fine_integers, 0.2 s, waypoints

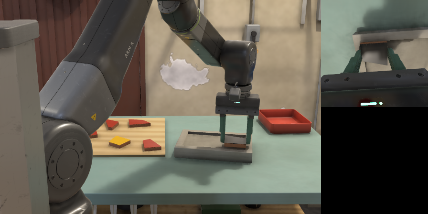R 525 -381 52, 0 1 -100, 18 98 1, 57. Base. Camera -498 -186 436, 96 1 -28, 0 -100 -1
52511,-38110,5207,2913,31243,95,5657,0,0,0

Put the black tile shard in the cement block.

52802,-37952,5003,2912,31241,96,5094,11,3,-1
